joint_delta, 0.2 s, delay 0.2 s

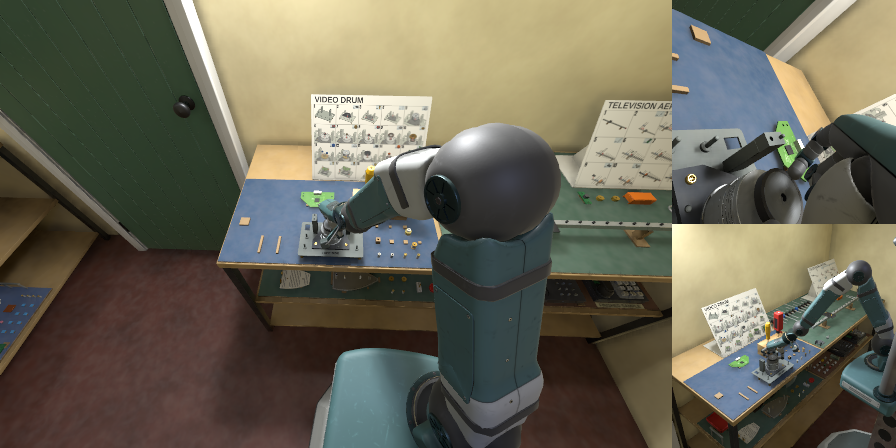R joints -33 22 127 -13 -10, 485 284 86, 15 -2 -99, 76 64 10, 27, tips 17 19 107, 16 75 108, 6 45 62. Torso joints 571. Base. Head 10 53. Camera 13 186 729, 59 11 -80, 18 -98 0

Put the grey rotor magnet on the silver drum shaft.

R500515500485500485t500507498i501492497m500500500 E499500
